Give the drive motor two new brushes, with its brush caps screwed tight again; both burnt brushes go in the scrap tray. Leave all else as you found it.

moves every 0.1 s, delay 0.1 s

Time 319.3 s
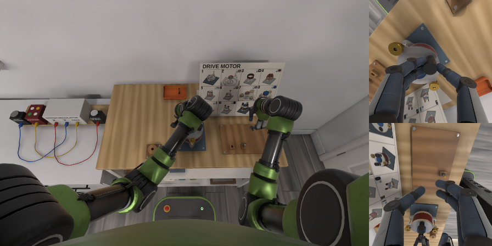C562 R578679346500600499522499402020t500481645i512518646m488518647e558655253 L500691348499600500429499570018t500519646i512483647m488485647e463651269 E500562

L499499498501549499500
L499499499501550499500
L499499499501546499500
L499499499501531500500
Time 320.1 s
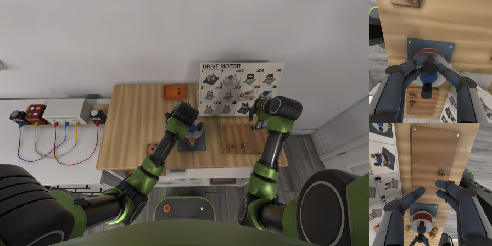C562 R578679346500600499522499402020t500481645i512518646m488518647e558655253 L500691348499600501497499600018t500519646i512483647m488484647e455654261 E500562

Lt500491497i500507498m500506498
Lt500496499i500503499m500503499
Lt500501500i500499500m500499500
Lt500502500i500498500m500498500
Lt500503500i500497500m500497500
Lt500503500i500497500m500497500
hold
Lt500501500
Lm500498500
hold
Lt500499500
hold
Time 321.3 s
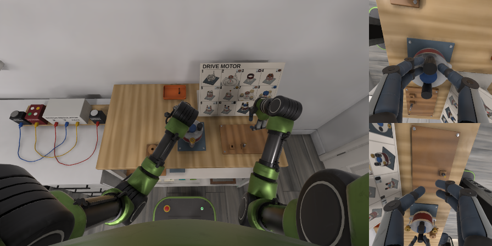C562 R578679346500600499522499402020t500481645i512518646m488518647e558655253 L500691348500600501497499600027t500522646i512479647m488479647e455654261 E500562

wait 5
L499500499500497500500
L499500499500487500500
L500500498500477500500
L500499498500470500500
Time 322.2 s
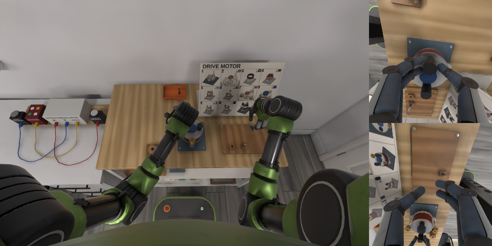C562 R578679346500600499522499402020t500481645i512518646m488518647e558655253 L500691348500600501489499599026t500522646i512479647m488479647e456654261 E500562

L500499499500467500500
L499499499500467501500
L499499500500467501500
L499499499500467501500
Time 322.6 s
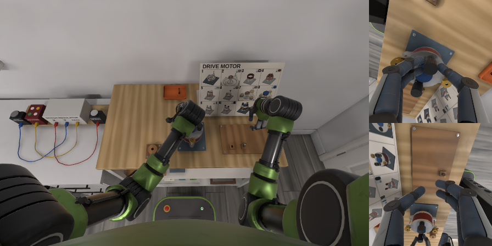C562 R578679346500600499522499402020t500481645i512518646m488518647e558655253 L500691348499600501458499591026t500522646i512479647m488479647e458653264 E500562

L499499499500466500500
L500499499500469500500
L500499499500479500500
hold
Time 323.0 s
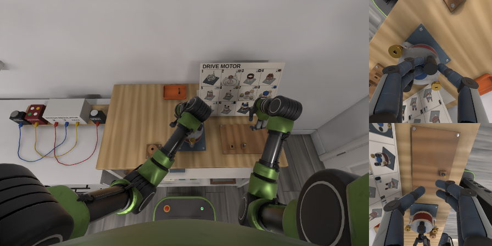C562 R578679346500600499522499402020t500481645i512518646m488518647e558655253 L500691348499600500427499569026t500522646i512479647m488479647e462651269 E500562

hold
hold
hold
hold
hold
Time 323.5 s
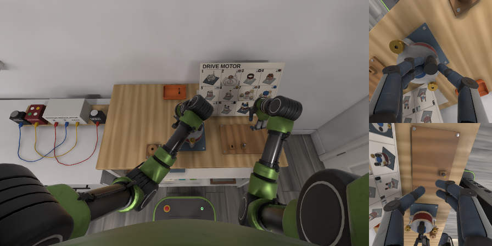C562 R578679346500600499522499402020t500481645i512518646m488518647e558655253 L500691348499600500421499562027t500522646i512479647m488479647e463651270 E500562

Lt500494500i500506500m500505500
hold
Lt500499500m500505500
Lt500500499i500506500m500506500
Li500501500m500506500
Lt500495499i500502499m500501499
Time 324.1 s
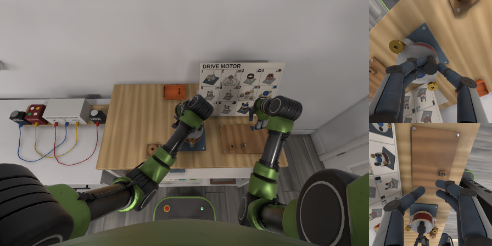C562 R578679346500600499522499402020t500481645i512518646m488518647e558655253 L500691348499600500421499562021t500521646i512483647m488483647e463651270 E500562

Lt500492498i500504498m500503498
Lt500489497i500506498m500504498
Lt500491497
L499499499
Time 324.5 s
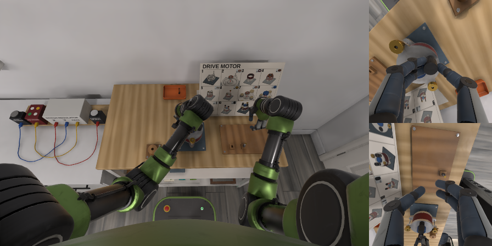C562 R578679346500600499522499402020t500481645i512518646m488518647e558655253 L500691348499600500421499562019t500520646i512484647m488485647e463651270 E500562

Li500506498
Lt500491497
Lm500505498
hold
hold
hold
hold
Li500507497
Lt500490497
Lm500506498
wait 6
L499499498500505500500
L499499498500519500500
L499499499500534500500
L499499499500545500500
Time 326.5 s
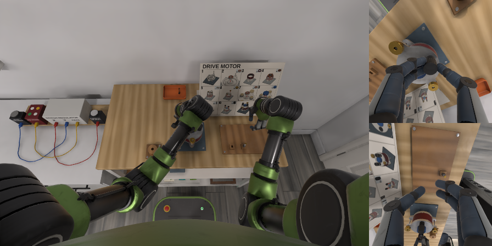C562 R578679346500600499522499402020t500481645i512518646m488518647e558655253 L500691348499600500429499570018t500519646i512484647m488485646e462651268 E500562

L499499498501549500500
L499499499501551499500
L499499499501546499500
L499499499501532499500
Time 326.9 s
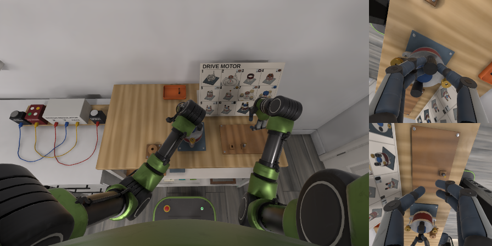C562 R578679346500600499522499402020t500481645i512518646m488518647e558655253 L500691348499600500476500597018t500519646i512484647m488485646e456653262 E500562

hold
hold
hold
hold
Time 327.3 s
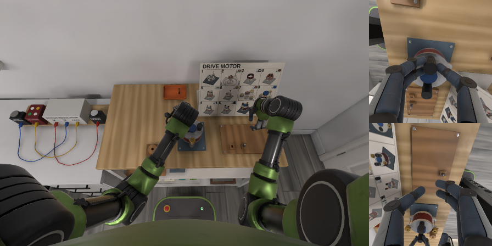C562 R578679346500600499522499402020t500481645i512518646m488518647e558655253 L500691348500600501497499600018t500519646i512484647m488485646e455654261 E500562

Lt500491497i500507498
Lt500496499i500503499m500503499
Lt500501500i500499500m500499500
Lt500502500i500498500m500498500
Lt500503500i500497500m500497500
Lt500503500i500497500m500497500
hold
Lt500501500i500498500m500497500
Lt500499500
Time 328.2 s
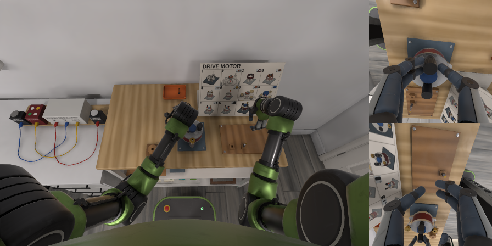C562 R578679346500600499522499402020t500481645i512518646m488518647e558655253 L500691348500600501497499600027t500523646i512479647m488479647e455654260 E500562

hold
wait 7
L500500499500497500500
L500500499500489500500
L499500499500480500500
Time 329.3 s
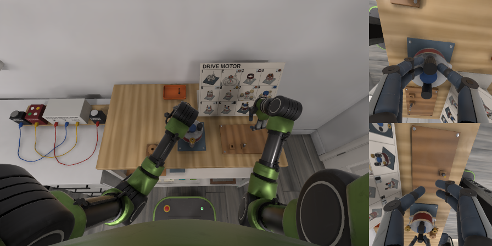C562 R578679346500600499522499402020t500481645i512518646m488518647e558655253 L500691348500600501495499600027t500522646i512479647m488479647e455654261 E500562

L499499499500473500500
L499499499500470500500
L500499499500470500500
L500499498500473501500
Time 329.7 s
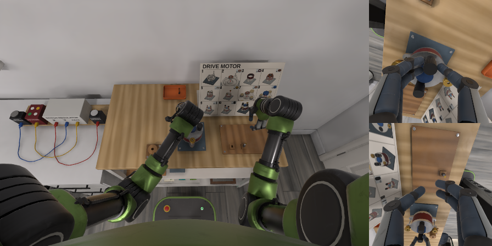C562 R578679346500600499522499402020t500481645i512518646m488518647e558655253 L500691348500600501462499592027t500522646i512479647m488479647e458653264 E500562

L500499499500481501500
hold
L499499499
hold
